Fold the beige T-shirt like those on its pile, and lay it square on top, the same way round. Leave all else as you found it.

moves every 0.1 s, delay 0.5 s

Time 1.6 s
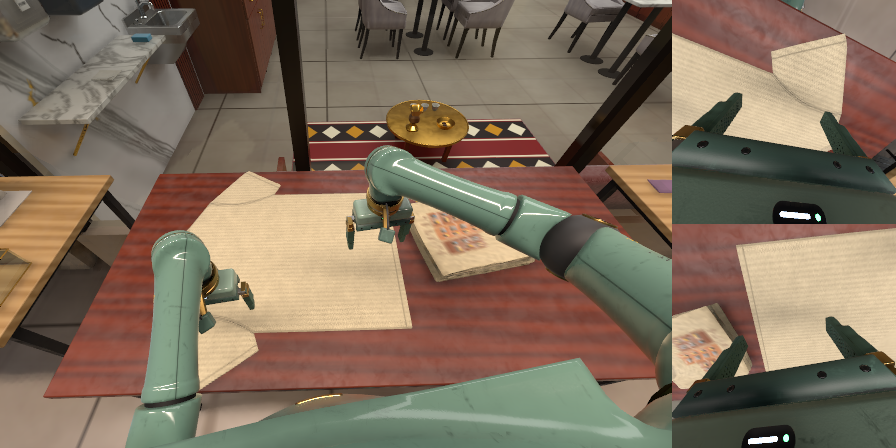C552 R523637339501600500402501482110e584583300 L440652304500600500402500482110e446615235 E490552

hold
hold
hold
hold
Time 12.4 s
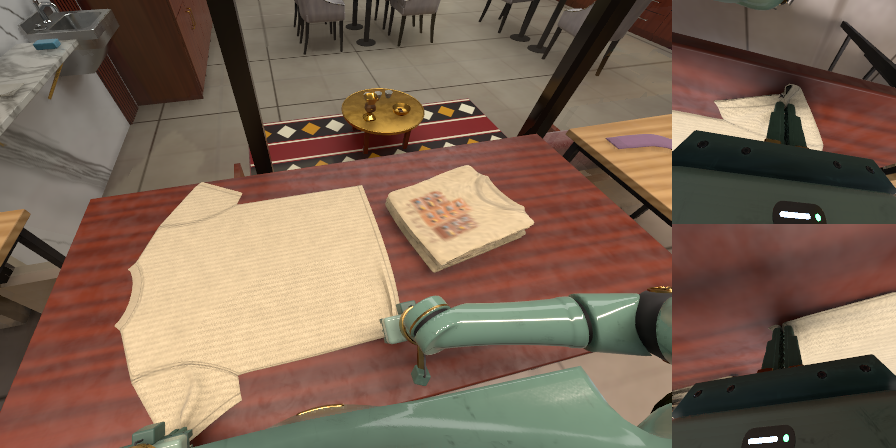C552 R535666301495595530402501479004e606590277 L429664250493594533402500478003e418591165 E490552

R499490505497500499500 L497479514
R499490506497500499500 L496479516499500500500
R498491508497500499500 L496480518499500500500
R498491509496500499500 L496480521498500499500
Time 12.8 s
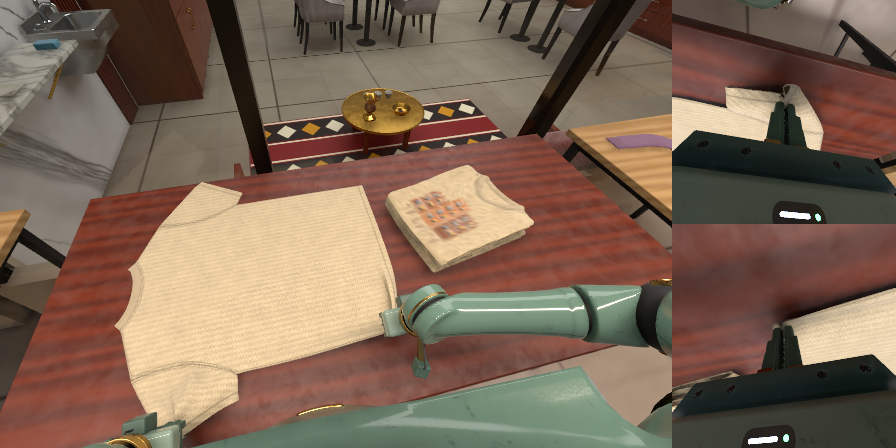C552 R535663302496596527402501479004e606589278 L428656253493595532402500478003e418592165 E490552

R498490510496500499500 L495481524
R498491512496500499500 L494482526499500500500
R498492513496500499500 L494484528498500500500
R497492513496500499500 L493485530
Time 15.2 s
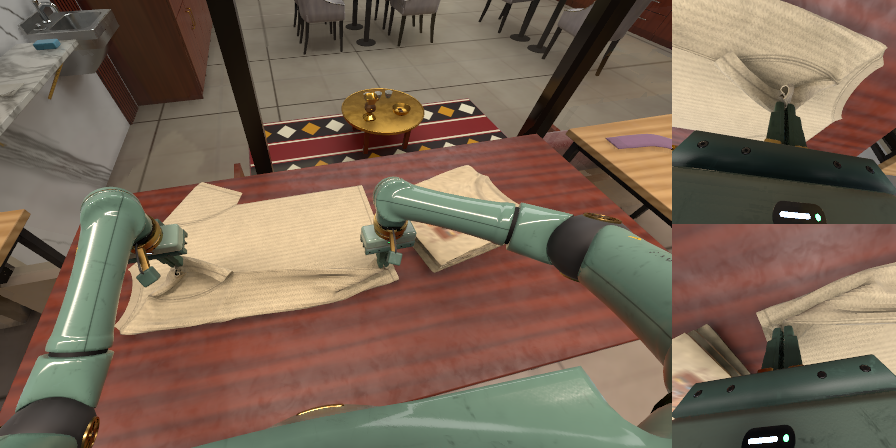C552 R528654335503600491402502478004e584582300 L411641329495598518402499479003e414606249 E490552

R500508503498500499500 L497519509
R500507503498500499500 L498518507500500500500
R500507502498499500500 L499518505500500500500
R500506501498500500500 L499517503500500500500
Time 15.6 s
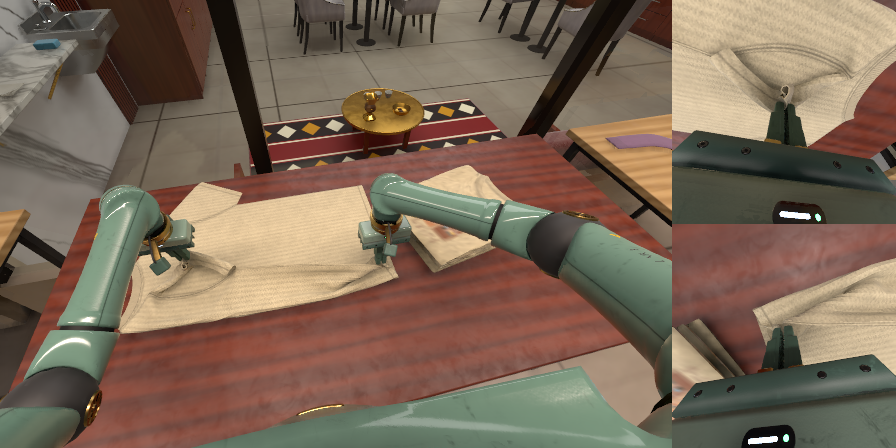C552 R528658339504599486402501478004e578583302 L410649336496599516402499479003e414602256 E490552

R500507501498500499500 L500515502
R500506500498500499500 L500513501500500500500
R500505500 L500512500
R500503499499500500500 L500507500
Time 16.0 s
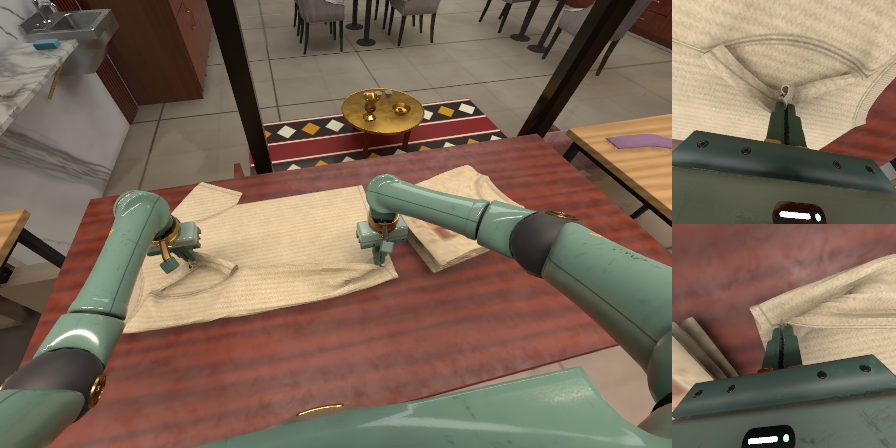C552 R527661340505598482403501478004e574584302 L409657340496599515402499478003e415600260 E490552

hold
L500500499499500500500
hold
L500499500
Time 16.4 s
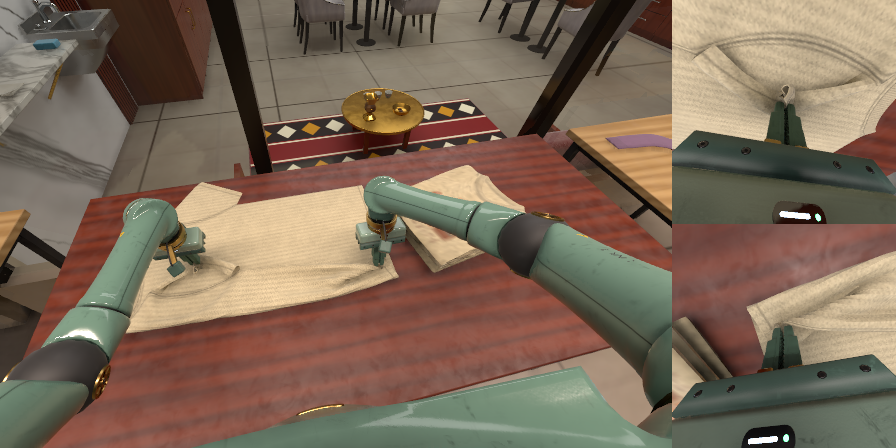C552 R527664341506598479402501478004e570585302 L409664341496599514402499478003e416599262 E490552

R500499500 L500498499
R501496499501500500500 L501491496
R502493497503500500500 L503483491501500499500
R503491495504499501500 L504476486
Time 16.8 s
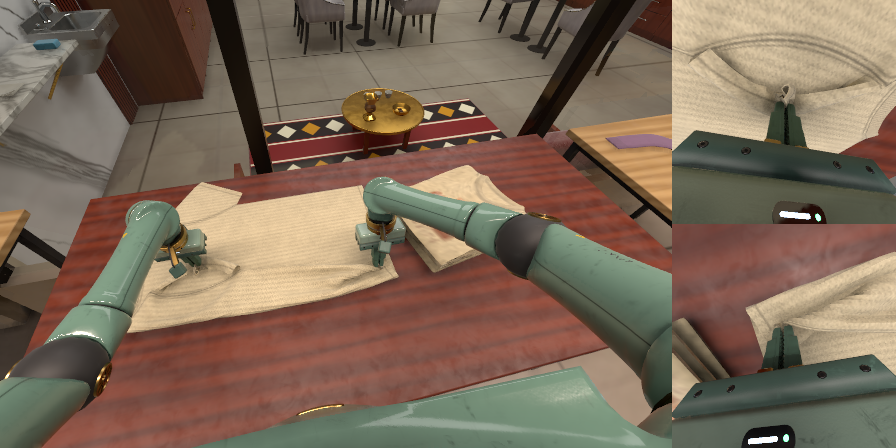C552 R527664341506598479402501478004e570585302 L409664341496599513402499479003e416599263 E490552

R503490493505499501500 L504472482501500500500
R503488492506500501500 L505469479503500501500
R503487491507500502500 L505467475504500501500
R503488489507500502500 L505467473504500501500
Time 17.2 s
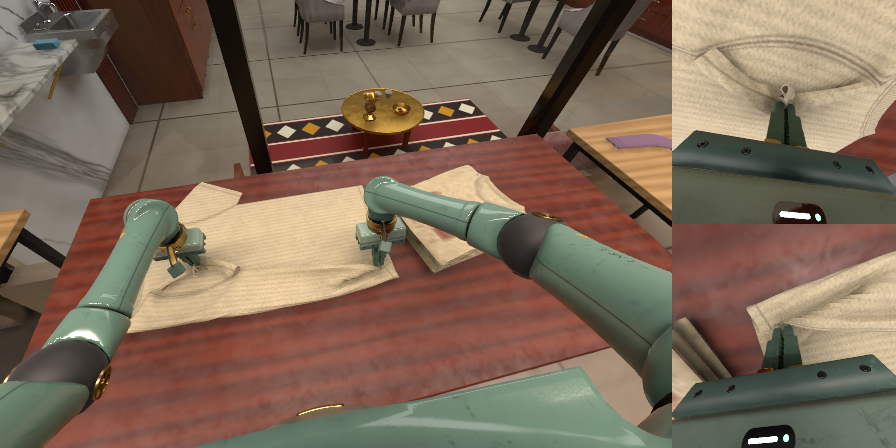C552 R528663340506598481402502478004e572584302 L409660339497599514402500478003e415600259 E490552

R503490488507500502500 L506469473503500501500
R504491488507500502500e521494494 L506470473503500501500
R504491487507500502500 L506471471503500500500
R505492485507500502500 L507472469503500500500
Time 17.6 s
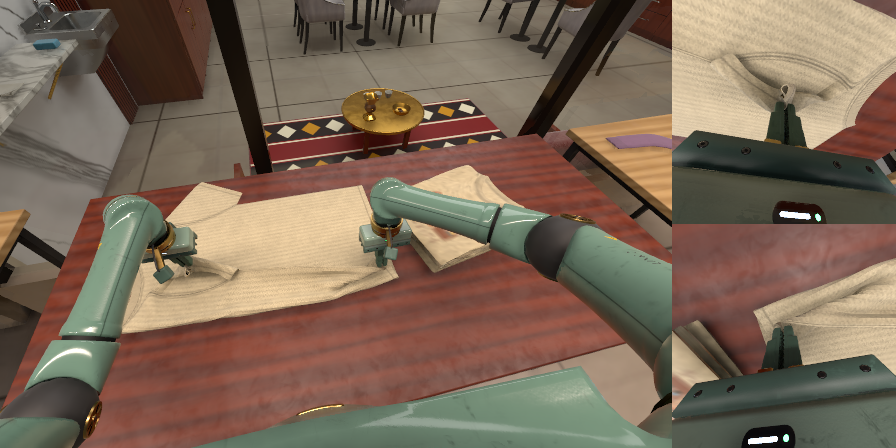C552 R529658337504599490403502477004e582583300 L411647330496598519402500478003e414606248 E490552

R505493484507500501500 L507475469503500501500
R505495485507500501500 L507481470503500501500
R504497486507500502500 L506487471502500501500
R504499485506500502500 L506494473502500500500
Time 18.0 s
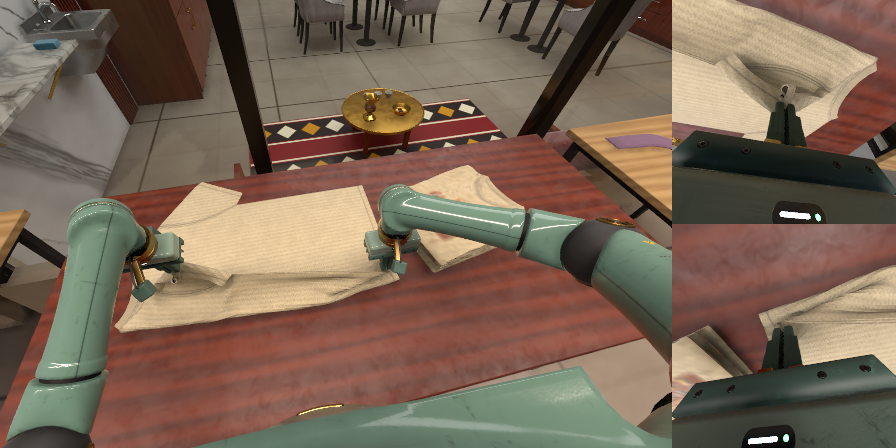C552 R531654331501600502403501478004e592581297 L414634318494597525402500478003e415610238 E490552

R505501485506500501500 L506498474502500500500
R505504486506500501500 L506500475
R504505488505500501500 L505501477501500500500
R503504490504500501500 L504502482501500500500
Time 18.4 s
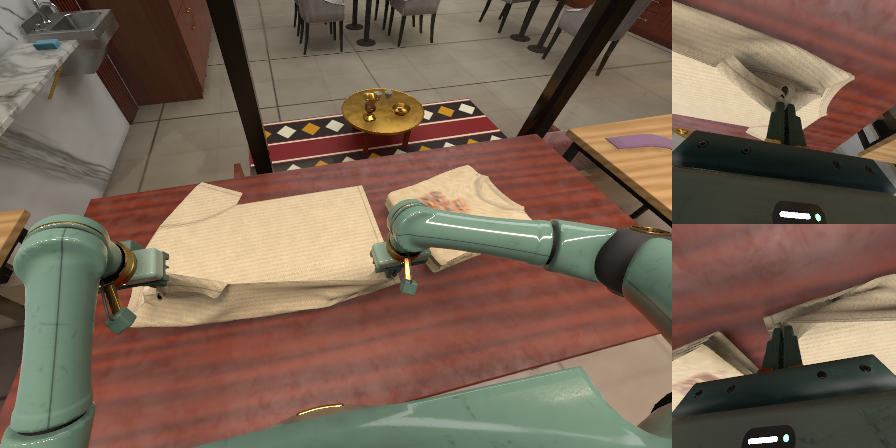C552 R533652325498599513402501478003e599581292 L417625305493595530402499479003e416613228 E490552

R502503493 L503501488
R502502497501500500500 L501500494
R501500500 L500500499
R499498506499500499500 L498500506
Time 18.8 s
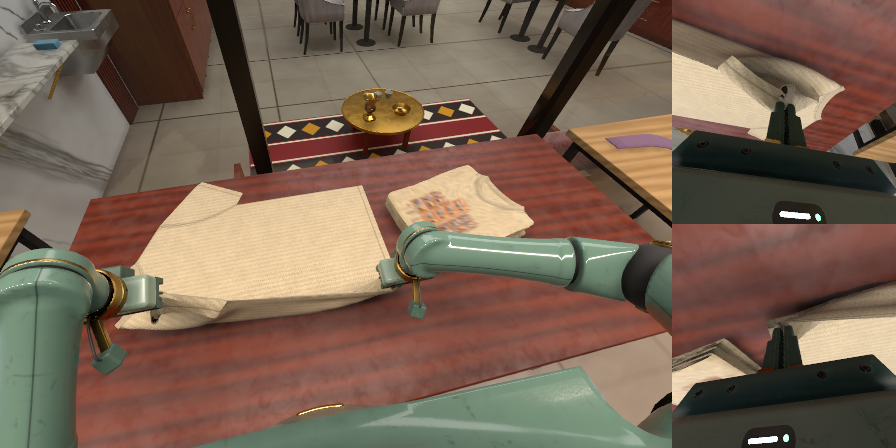C552 R535653319497598521402501478003e604582287 L419625294493594533402500478003e417614217 E490552

R498495512497500499500 L497499514
R497494517496500499500 L496498520499500500500
R496495518495500499500 L495499524
R497498516494500499500 L495505523499500500500
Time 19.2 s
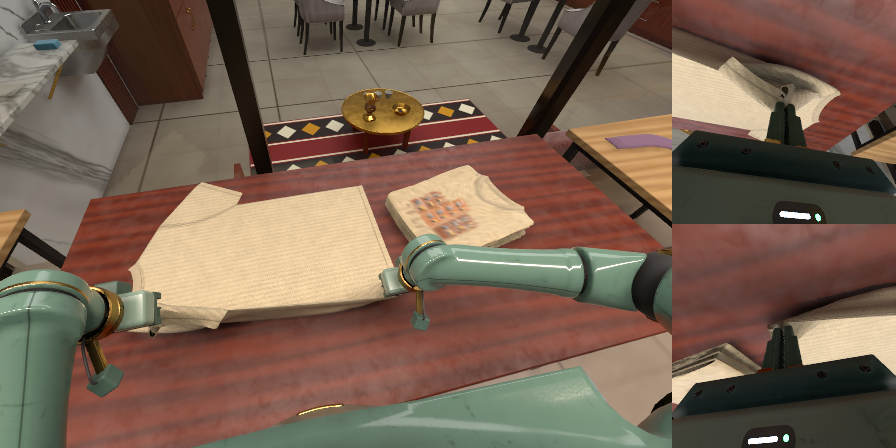C552 R535654317496597523402501478003e605583286 L420625291493594533402500479003e417613213 E490552

R498501512494500499500 L495511522499500500500
R498504510495500499500 L495516521498500499500
R499506510495500499500 L495520520498500499500
R499506509494500498500 L495522521498500500500
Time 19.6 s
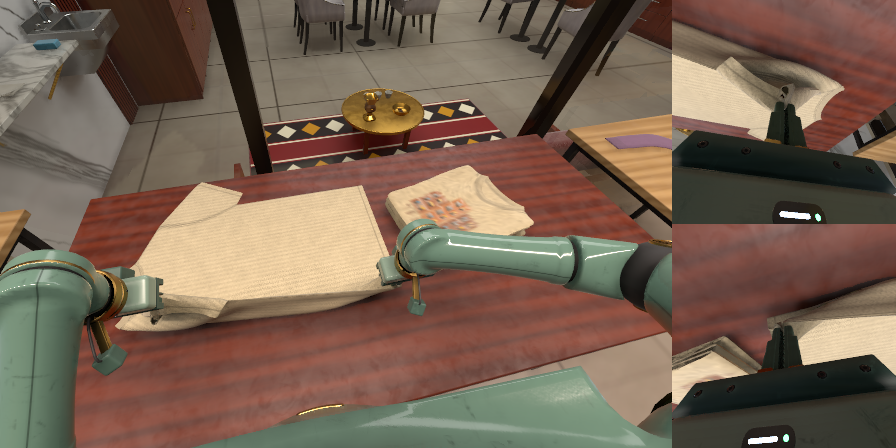C552 R534652324498598518402501478003e602582290 L418625299493594532402500479003e416613222 E490552

R499506508494500498500 L496522522498500500500
R499507508494500499500 L496522522498500499500
R498507508494500499500 L496522521497500499500
R498507507494500498500 L496522521497500499500
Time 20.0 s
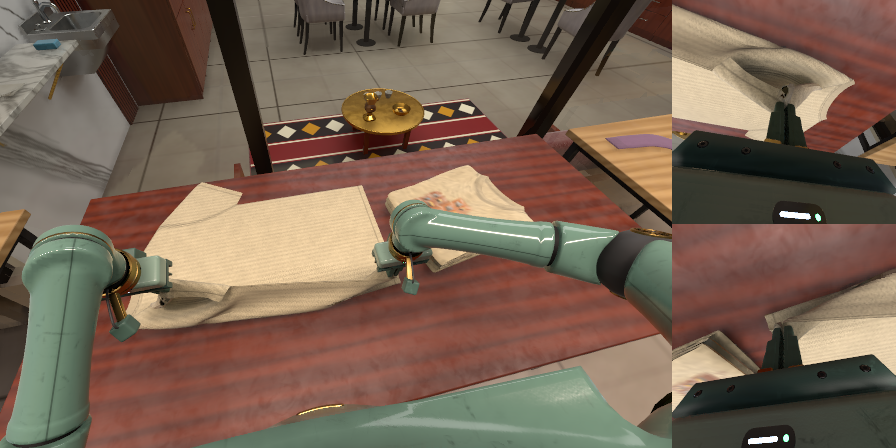C552 R533653328499599510402501478003e598581293 L416630307494596529402500478003e415612228 E490552

R499507506494500498500 L495522521497500499500
R499507506495500499500 L495521520497500500500
R499506507495500499500 L496520519498500500500
R499506507495500499500 L496519518498500499500
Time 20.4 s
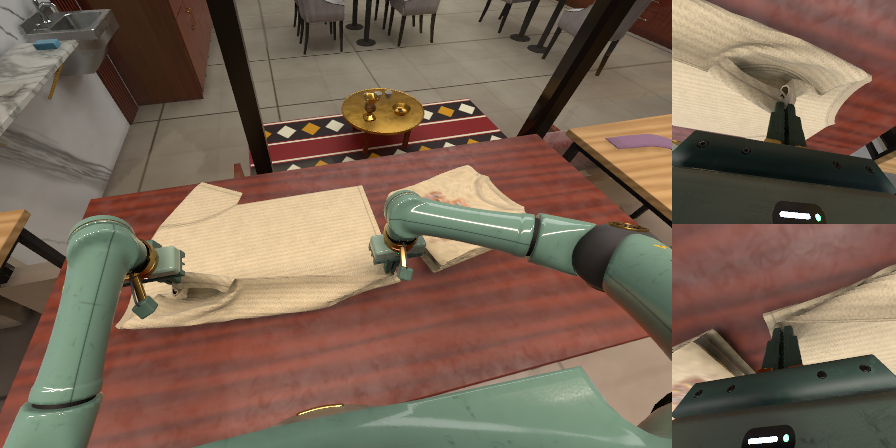C552 R532657333501600499402501478003e591582297 L414642318494597524402500478003e414610237 E490552

R498506506496500499500 L496518518498500499500
R499506506496499499500 L496517517498501500500
R499505506496500499500 L497516516498500500500
R499504505497500499500 L497514513
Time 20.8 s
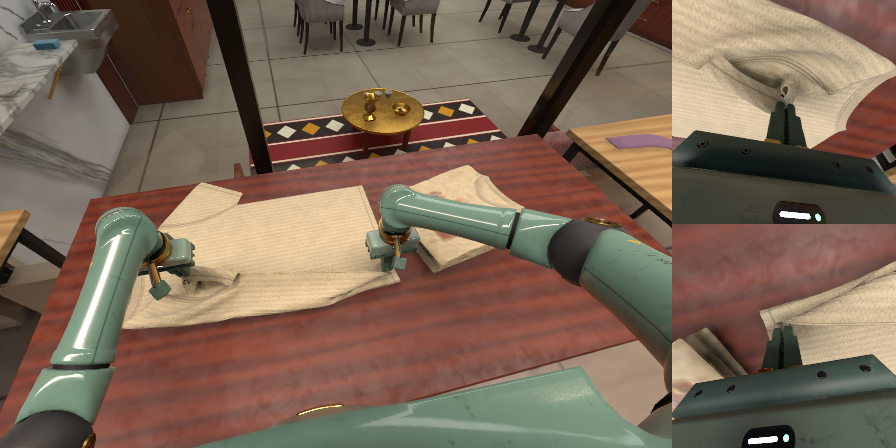C552 R532660335504599490402501478003e585583299 L412651327495598519402500478003e414607246 E490552

R500503504498500499500 L497511511499500500500
R500502503498500500500 L498508509
R500502502 L499505507
R500501501499500499500 L499504505
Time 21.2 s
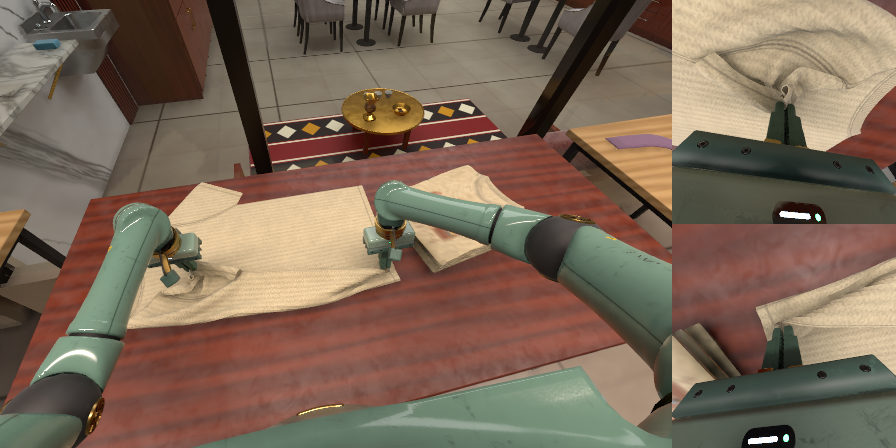C552 R531663338505598483403501478003e578584301 L410659335497599514402500478003e415603255 E490552

R500501501 L499502504
hold
L499500500
hold
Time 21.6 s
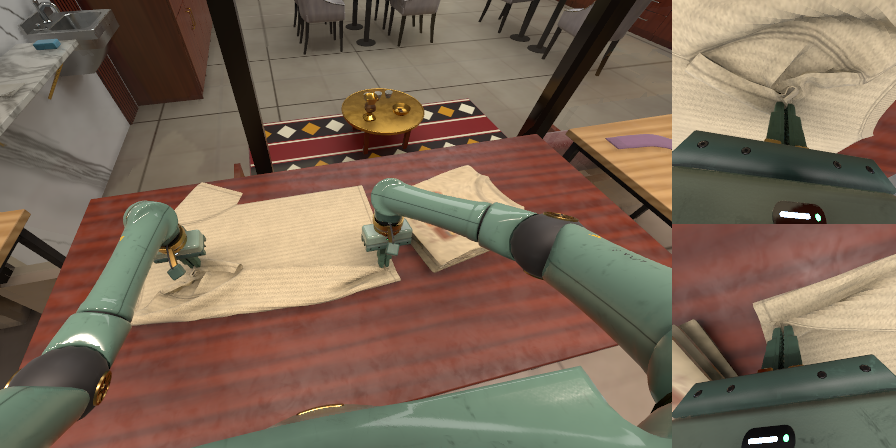C552 R531664340505598480403501478003e574584302 L409663339497599513402500478003e416600261 E490552

hold
hold
hold
R500497499501500501500 L501493497501500500500
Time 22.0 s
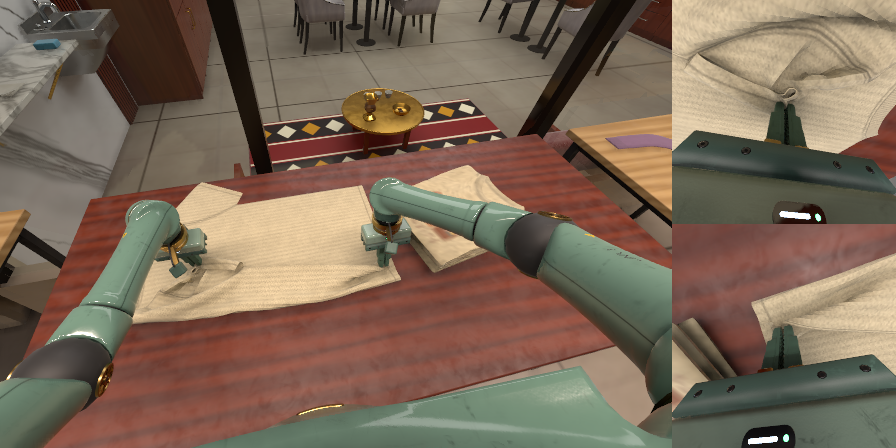C552 R531664340506598480403501478003e573584302 L409664341497599514402500478003e416599262 E490552

R499494497502500501500 L501487494
R500493495503500501500 L501485490
R500494495503500501500 L502486488501500500500
R500494494503499501500 L503487486
R500493493504500501500 L504486483501500500500
R500493491505500501500 L505485479501500500500
